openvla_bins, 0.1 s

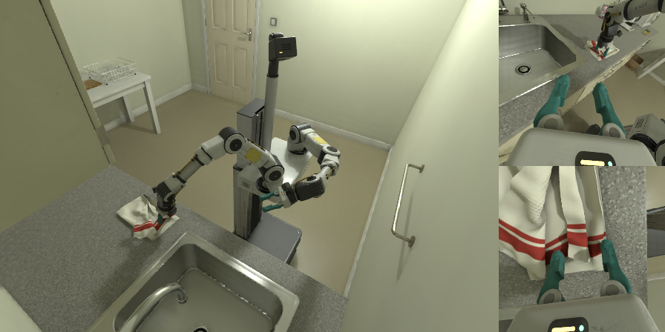R -367 217 1106, -26 62 74, 52 -55 65, 54. L 58 141 950, -94 33 10, -16 -68 72, 36. Camera 1837, 3 -76 -65

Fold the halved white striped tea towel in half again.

128 128 128 128 128 128 190 128 128 128 128 128 128 127
